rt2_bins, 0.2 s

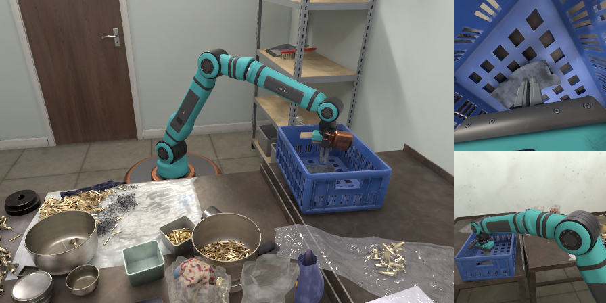R 637 615 826, 1 2 -100, 51 86 2, 4. Camera 1737 -24 1511, -86 18 -47, 20 98 1

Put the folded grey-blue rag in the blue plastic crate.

0 126 128 111 128 127 130 238
